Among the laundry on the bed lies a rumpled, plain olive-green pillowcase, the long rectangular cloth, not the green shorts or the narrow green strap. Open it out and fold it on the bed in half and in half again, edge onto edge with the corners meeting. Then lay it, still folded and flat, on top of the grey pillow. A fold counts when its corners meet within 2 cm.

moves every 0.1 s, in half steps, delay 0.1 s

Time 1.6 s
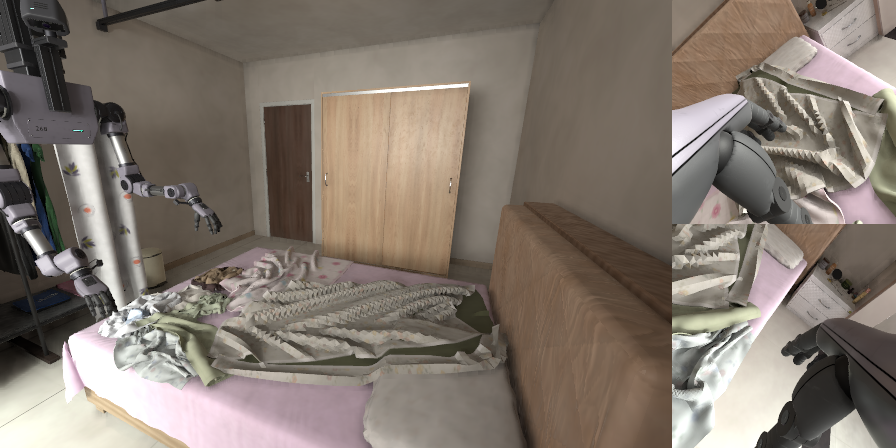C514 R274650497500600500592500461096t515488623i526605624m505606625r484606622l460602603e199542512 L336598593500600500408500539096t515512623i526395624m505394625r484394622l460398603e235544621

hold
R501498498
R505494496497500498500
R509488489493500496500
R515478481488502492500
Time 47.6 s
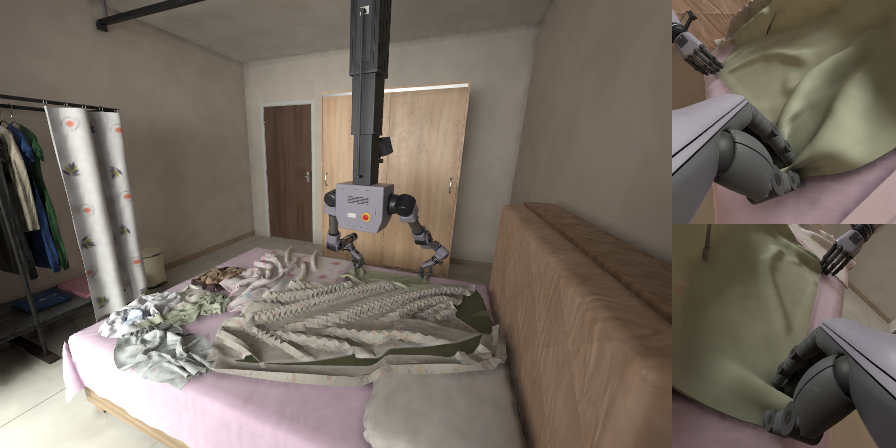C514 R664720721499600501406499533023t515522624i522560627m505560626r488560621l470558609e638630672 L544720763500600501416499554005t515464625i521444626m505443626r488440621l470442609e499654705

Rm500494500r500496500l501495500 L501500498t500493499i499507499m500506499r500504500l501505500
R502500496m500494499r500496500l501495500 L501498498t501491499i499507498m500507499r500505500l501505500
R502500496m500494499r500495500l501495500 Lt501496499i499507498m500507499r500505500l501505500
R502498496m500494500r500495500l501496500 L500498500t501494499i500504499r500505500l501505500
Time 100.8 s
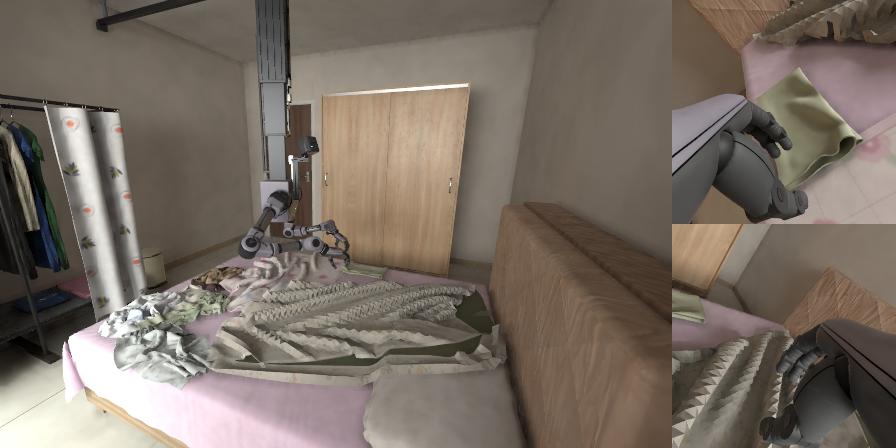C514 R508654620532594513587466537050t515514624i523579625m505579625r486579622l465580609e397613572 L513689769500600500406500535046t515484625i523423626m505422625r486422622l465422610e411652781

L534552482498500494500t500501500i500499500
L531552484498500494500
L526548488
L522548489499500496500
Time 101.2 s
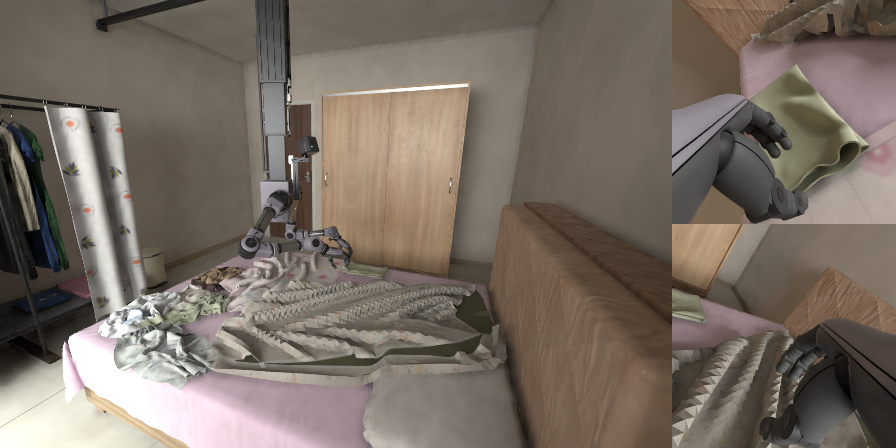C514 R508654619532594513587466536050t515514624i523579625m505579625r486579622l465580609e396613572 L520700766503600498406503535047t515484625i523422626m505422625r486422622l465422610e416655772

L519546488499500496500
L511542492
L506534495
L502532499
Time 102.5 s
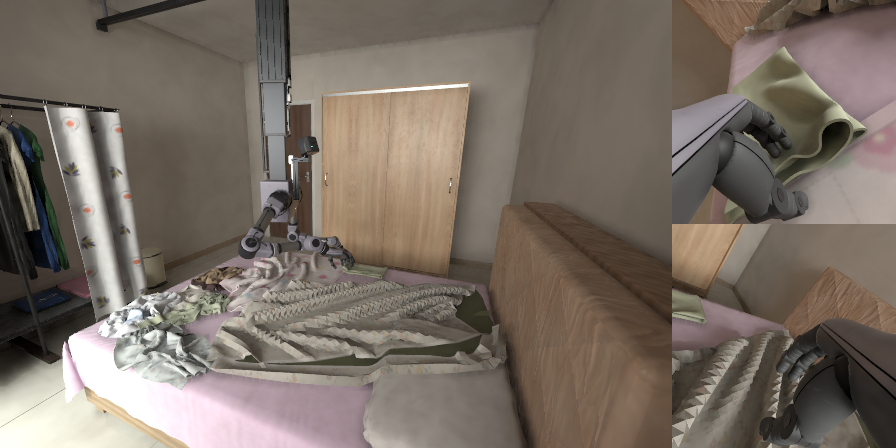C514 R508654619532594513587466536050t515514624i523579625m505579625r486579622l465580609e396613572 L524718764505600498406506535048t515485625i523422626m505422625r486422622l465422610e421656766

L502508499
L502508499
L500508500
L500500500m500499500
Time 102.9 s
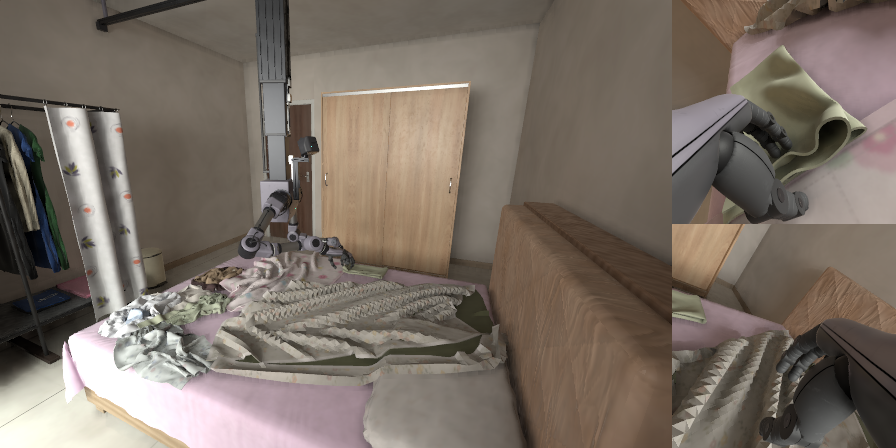C514 R508654619532594513587466536050t515514624i523579625m505579625r486579622l465580609e396613572 L525719763505600498406506535048t515485625i523422626m505422625r486422622l465422610e422656766

hold
Lt500499500
hold
hold
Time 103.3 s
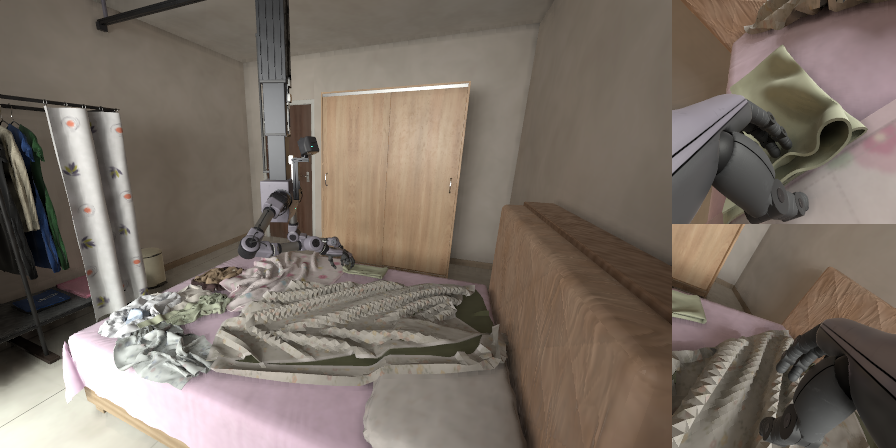C514 R508654619532594513587466536050t515514624i523579625m505579625r486579622l465580609e396613572 L525719763505600498406505535049t515485625i523422626m505422625r486422622l465422610e422656766

hold
L503502498t500498500i500502500m500502500r500502500
L508502497t500495500i499506500m500505500r500505500l501503500
L511502494m500505500
L511502494t500493500i499506500m500506500r501506500l501504500
L511500494t500491500i499506500m500505500r500505500l501506500
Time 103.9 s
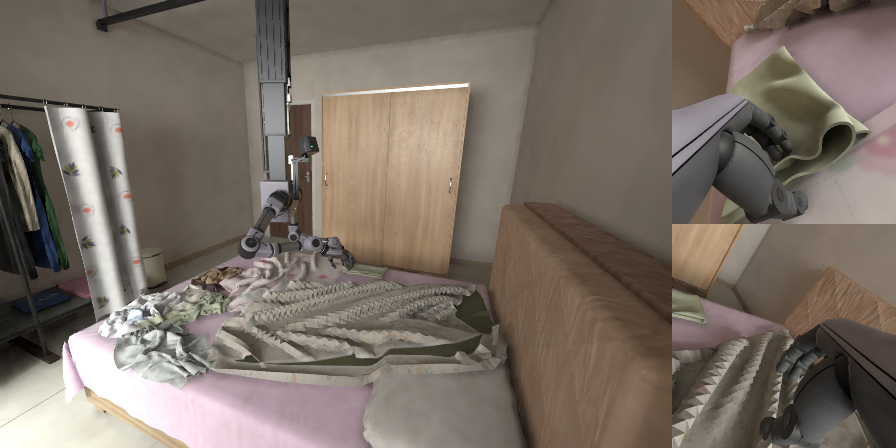C514 R508654619532594513587466536050t515514624i523579625m505579625r486579622l465580609e396613572 L526719763505600498406505535042t515484625i523427626m505427625r487426622l466424610e423656765

L511500494t500488500i499507500m500506500r501506500l502508500
L512502496t501487500i499506500m500505500r500505500l502510500
L512502496t501486500i499507500m500506500r501506500l502510500
L510502497t501498499i499507500m500508500r501507500
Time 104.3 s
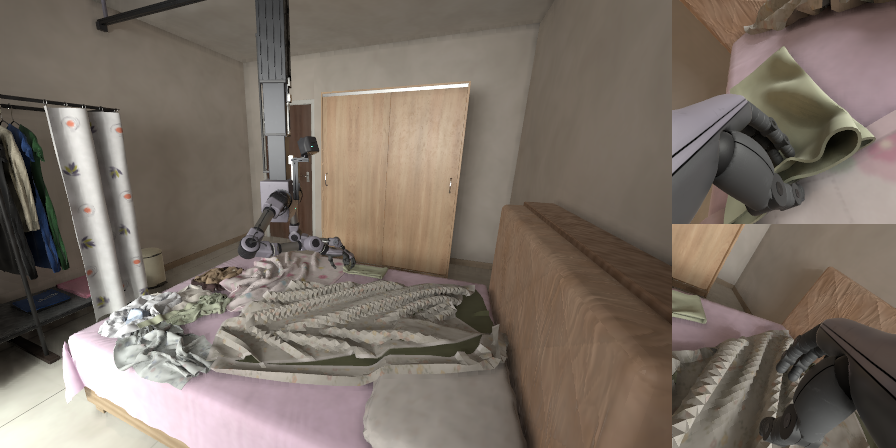C514 R508654619532594513587466536050t515514624i523579625m505579625r486579622l465580609e396613572 L528719762505600498406505535027t514476625i522435626m505434625r487433622l468435610e425656764

L508502497i499507500m500505500l501505499
Lm500506499r500505500
Lt501487498i500505498m500502499r501506500l501504500
Lt502473493i499510495m500504497
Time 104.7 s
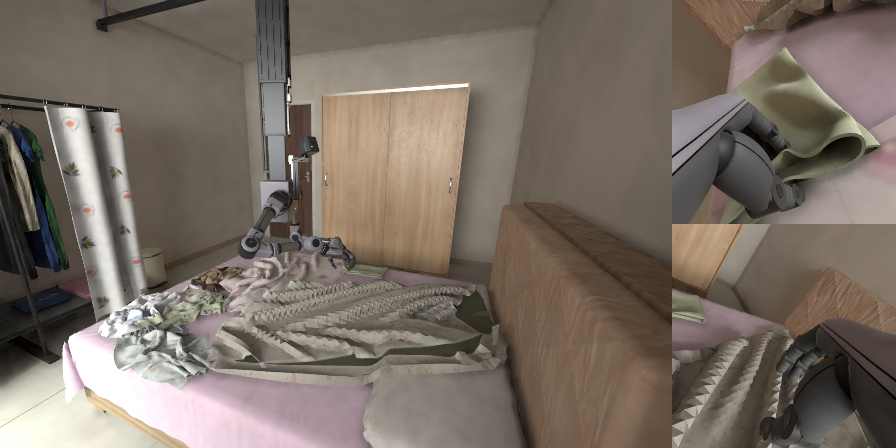C514 R508654619532594513587466536050t515514624i523579625m505579625r486579622l465580609e396613572 L529719762505600498406505535022t515478625i521441626m505440625r488441622l470441609e426656764

Lt504463487i499516493m500506497r500504500
Lt504466485i499516493m500507497
Lt504471487l500501500
L496506501i499517493r500503499
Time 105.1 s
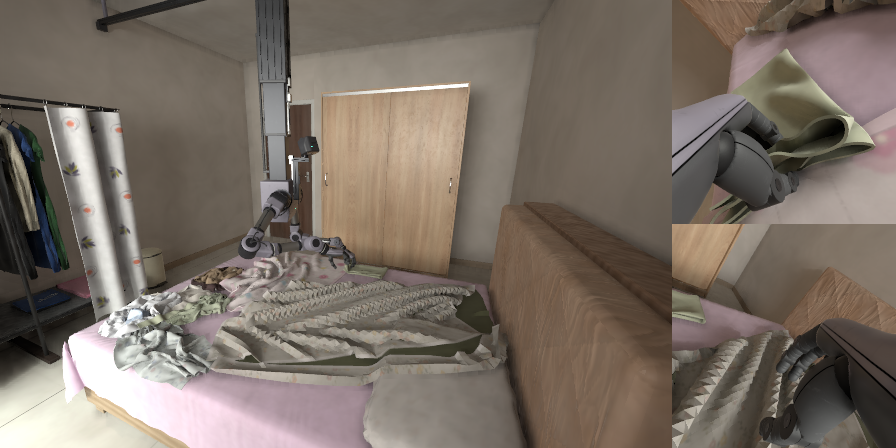C514 R508654619532594513587466536050t515514624i523579625m505579625r486579622l465580609e396613572 L530719762506600498406506535006t515463623i521443625m505442624r488443623l470444610e426656764

Lt504472487m500507497r500504499l500502500
L496504501i499518493m500508497r500505499
L496502501t504472487r501507497
L496500501i498519492l500501500
L500494500t504471486m500508497l500501500
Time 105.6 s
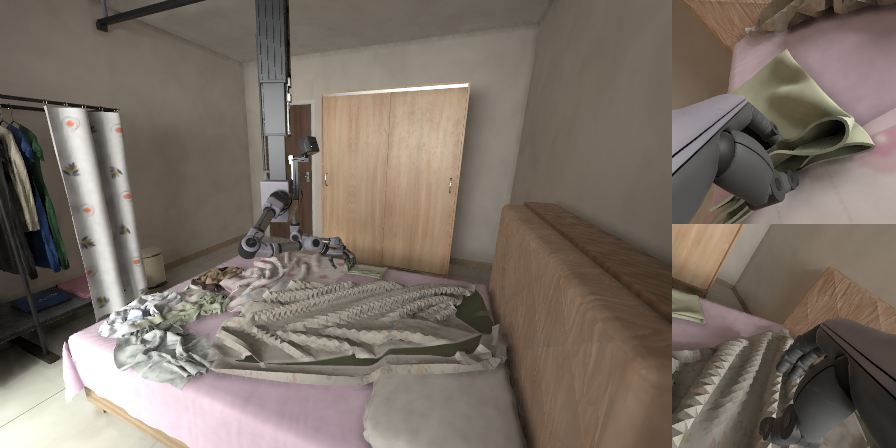C514 R508654619532594513587466536050t515514624i523579625m505579625r486579622l465580609e396613572 L530718762506600498406506535006t515463623i521443625m505442624r488444622l470446610e426656764

L502484499502500499500l500501500
L506476498500498497500t504470486m500508497
L508472497498498497500i498519492l500501500
L509470496498500497500m500508497
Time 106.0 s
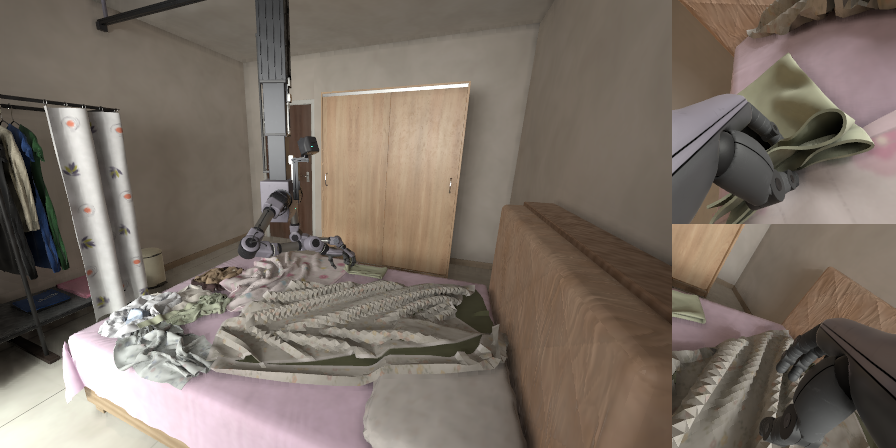C514 R508654619532594513587466536050t515514624i523579625m505579625r486579622l465580609e396613572 L530715761506600498406507534006t515463623i521443625m505443624r489445622l471447610e426657764

L508470497499500496500i498520492
L508472497499500496500l500501500
L508476497m500509496
L506484498499500498500t504469485i498520491
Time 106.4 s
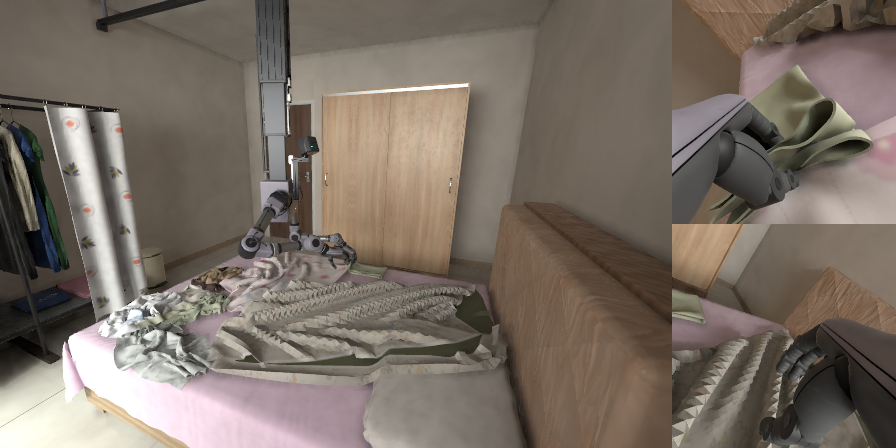C514 R508654619532594513587466536050t515514624i523579625m505579625r486579622l465580609e396613572 L532709760509600497406510534005t515464623i521443626m505443625r489445622l471448610e426657764

hold
hold
hold
hold
L501498502
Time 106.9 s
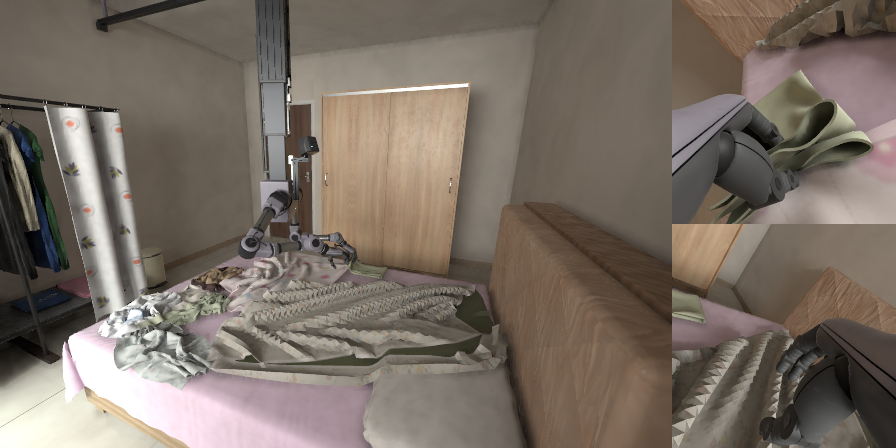C514 R508654619532594513587466536050t515514624i523579625m505579625r486579622l465580609e396613572 L532707760510599496407510534005t515464623i521444626m505444625r489446622l471448610e426656764

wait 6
L500502500
L497512502497500492500
L492522506495500486500
L487526510494500482500
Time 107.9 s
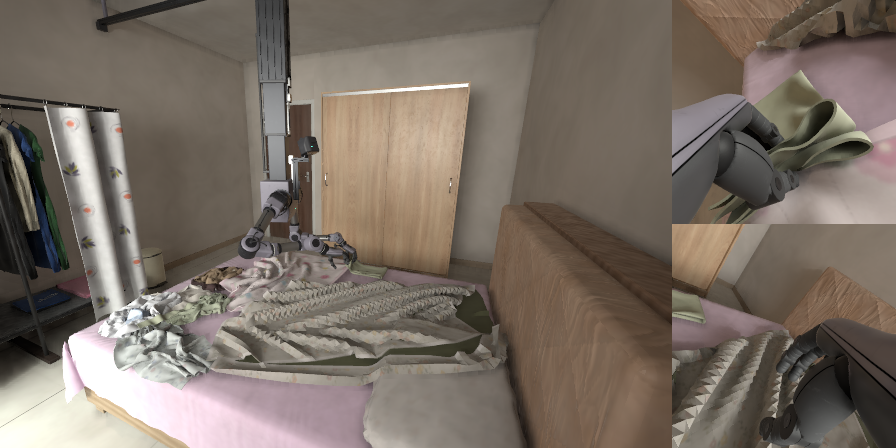C514 R508654619532594513587466536050t515514624i523579625m505579625r486579622l465580609e396613572 L532708760512599496407513534005t515464623i521443626m505443625r489446622l471448610e425656764

L489528508494500482500
L489528506494500482500
L491526504494500482500
L489526506492502483500
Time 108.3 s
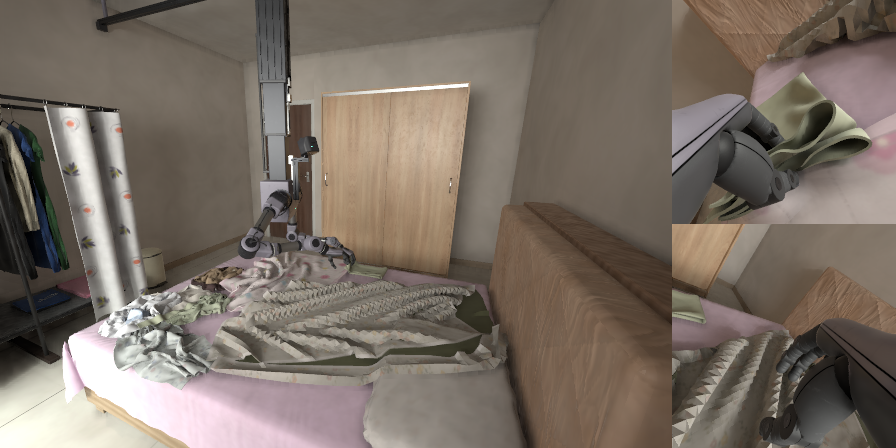C514 R508654619532594513587466536050t515514624i523579625m505579625r486579622l465580609e396613572 L530714761524597491409526533005t515463623i521443626m505443625r489446622l471448610e419656768

L489524508494502485500t504469486
L490514507t503477491i499515494m500506497r500501499l500498500
L492506503501498502500t501490497i500506497m500502499r500498500l499496500
L491504502504500512500t500504501i500496499m500495500r499493500l498491500
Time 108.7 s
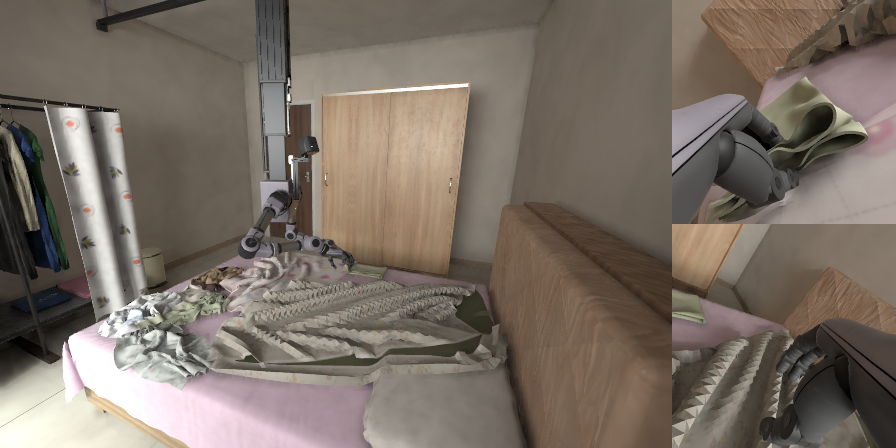C514 R508654619532594513587466536050t515514624i523579625m505579625r486579622l465580609e396613572 L529718763534593487413536533005t515463623i521443626m505443625r489445622l471448610e416655771

L491502502506500518500t500502501i500499499m500499500r500497500l499493500
L491502504507500520500t500506501i500497499m500497500r500495500l498493500
L491502504506500515500m500499500r500498500
L491500504505500514500t499508501i500496500m500495500r500495500l499495500
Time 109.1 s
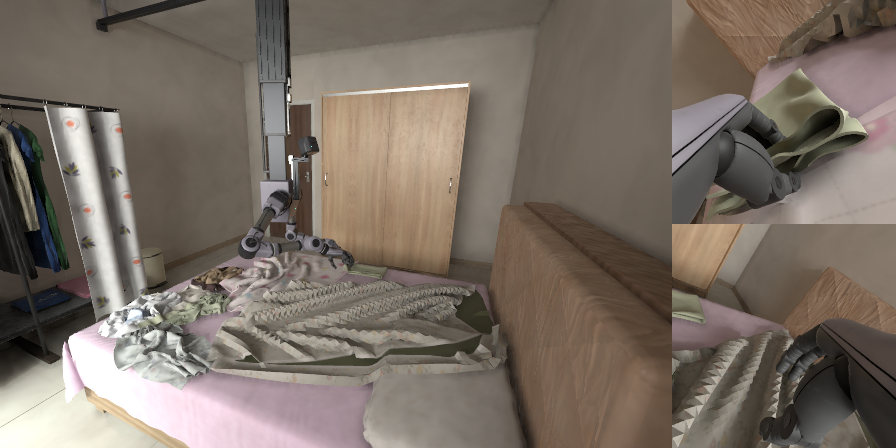C514 R508654619532594513587466536050t515514624i523579625m505579625r486579622l465580609e396613572 L527718763524597491410526534013t516466624i522438625m505439626r488439622l469439610e417655769

L488500504504500512500t499505500i500499500m500498499r500499500l500498500
L488502504503500508500t499508500i500496500m500495499r500496500l499496500
L490502503502500506500t500505500i500498500m500498500r500499500l500498500
L491502502502500506500t500508500i500496500m500495500r500496500l499495500
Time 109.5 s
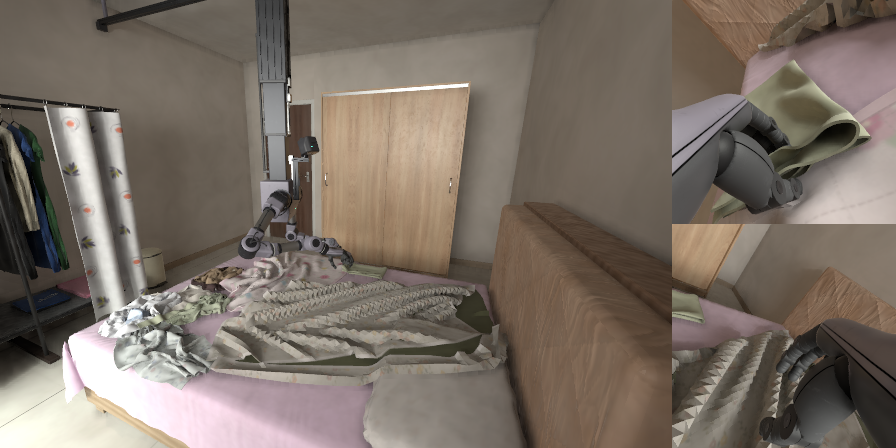C514 R508654619532594513587466536050t515514624i523579625m505579625r486579622l465580609e396613572 L525718764517598494408518535024t515472624i522433625m505434625r488435622l468435610e417655769

Lt500511499i501493499m500495500r499493500l499493500
L497500500t500515499i501489499m500491500r499491500l498491500
Lt500517499i501490500m500490500r499490500l498490500
Lt500517499m500492500r499491500l498492500
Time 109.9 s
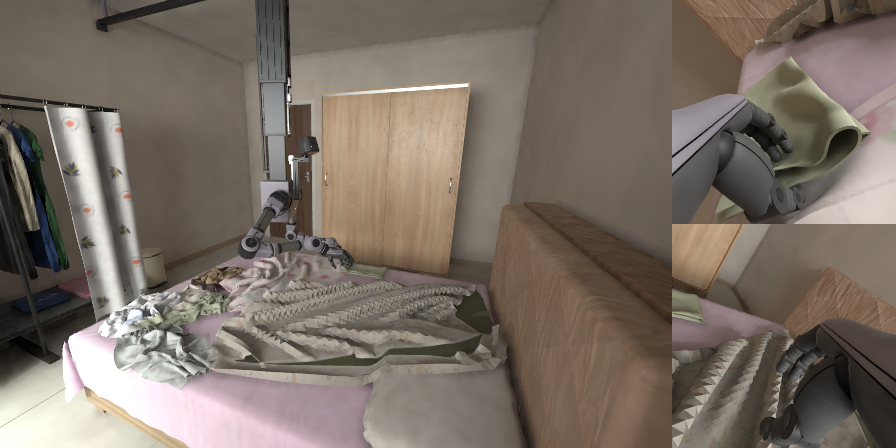C514 R508654619532594513587466536050t515514624i523579625m505579625r486579622l465580609e396613572 L524718764514599495407515535040t515481623i523425625m505427625r487427622l466427610e417655769

Lt500513500
hold
L498502501t499505500
Lt499502500
